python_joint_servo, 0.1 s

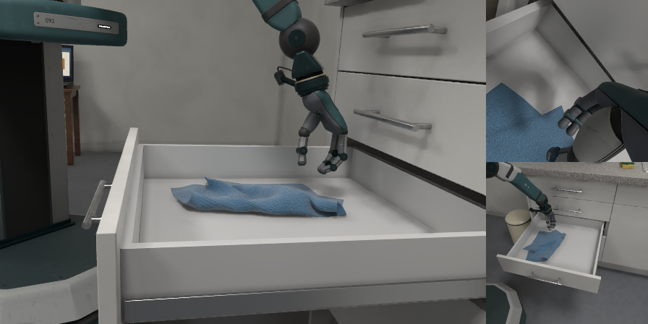R joints -19 67 75 17 -26, 650 200 549, -13 -32 -94, 72 62 -31, 28, tips 15 25 124, 21 68 126, 4 69 126. Torso joints 456. Camera 972 -556 738, -53 82 -23, 83 55 5
arm.servo_j([-0.330, 1.168, 1.310, 0.303, -0.454])
arm.gripper.move(0.028)
arm.move_thumb(0.015, 0.025, 0.124)
arm.move_index(0.021, 0.068, 0.126)
arm.move_middle(0.004, 0.069, 0.126)
torso.move(0.456)

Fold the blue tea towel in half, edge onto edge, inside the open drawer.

arm.servo_j([-0.328, 1.192, 1.292, 0.245, -0.286])
arm.move_middle(0.004, 0.068, 0.126)
